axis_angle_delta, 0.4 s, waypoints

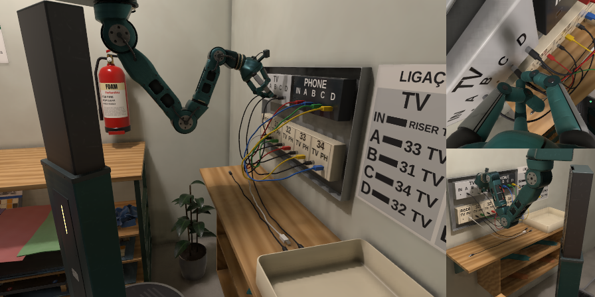R 486 -330 396, 33 -59 -74, -77 28 -57, 15, tips 0 29 106, 9 5 151, -7 4 151. Base. Camera -421 -826 493, 75 60 -30, 63 -78 1

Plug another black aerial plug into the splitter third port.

position: 0.9 -0.9 -0.3; rotation: -0.26 -0.54 0.80 0.1; gripper: 0.0; thumb: 0.0 0.0 0.0; index: -1.2 -0.7 -0.7; middle: 1.2 -0.6 -0.7
base: 0.0 0.0 0.0
